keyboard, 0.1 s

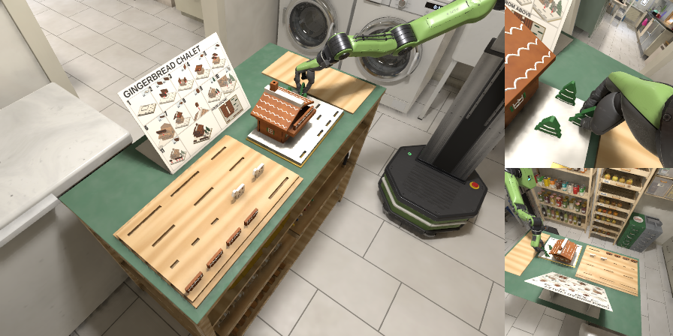R 187 777 1006, -6 99 -15, -77 5 63, 4, tips 15 34 124, 24 52 126, 6 54 125, -10 43 56. Base. Camera 836, -1 78 62, 100 1 0

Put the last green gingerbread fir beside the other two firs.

> f1 x4
